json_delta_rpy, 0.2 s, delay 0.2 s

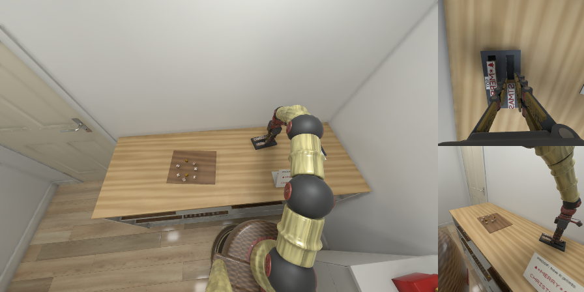R 781 21 909, 0 0 -100, -86 -52 0, 19. Base. Camera 51 211 1833, 53 14 -84, 26 -96 0

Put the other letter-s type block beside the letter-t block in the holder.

{"arm": {"position": {"x": -1.1, "y": -0.6, "z": -4.8}, "rotation": {"roll": 1.4, "pitch": -2.0, "yaw": 0.2}, "grip": 0.10}}
